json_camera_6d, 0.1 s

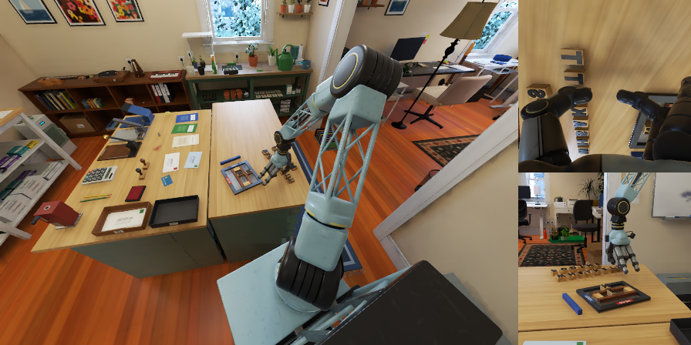R 125 11 1065, -1 68 73, -87 35 -35, 38, tips 0 -32 158, 30 125 157, 0 30 160, -30 123 159. Camera 846, 0 -68 -74
{"arm": {"position": [0.125, 0.011, 1.065], "rotation": [0.494, 0.637, -0.592, -0.869, 0.353, -0.345], "gripper": 0.038, "thumb": [0.000, -0.032, 0.158], "index": [0.030, 0.125, 0.157], "middle": [0.000, 0.030, 0.160], "ring": [-0.030, 0.123, 0.159]}}

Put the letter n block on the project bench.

{"arm": {"position": [0.072, 0.001, 1.074], "rotation": [0.495, 0.640, -0.588, -0.869, 0.345, -0.356], "gripper": 0.039, "thumb": [0.000, -0.032, 0.158], "index": [0.030, 0.124, 0.157], "middle": [0.000, 0.030, 0.160], "ring": [-0.030, 0.125, 0.156]}}
